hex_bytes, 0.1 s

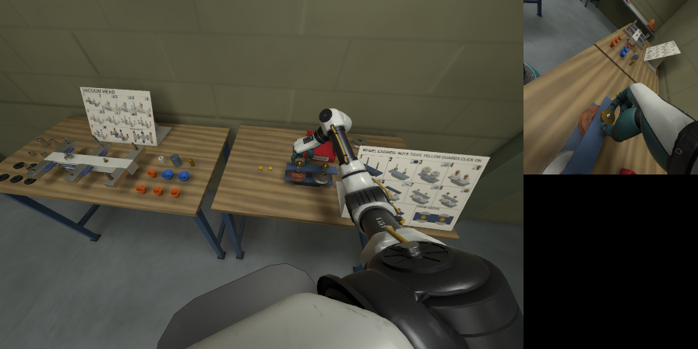R 162 566 536, -3 100 0, -100 -3 3, 14, tips 16 26 124, 15 65 125, 6 45 63, -10 42 57, -22 42 51. Base. Head -22 50. Camera 692, 0 77 64, 100 0 0

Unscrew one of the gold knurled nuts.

8008008007FE8027E7FFF800800800800800800800800800800800800800800800800800800800800
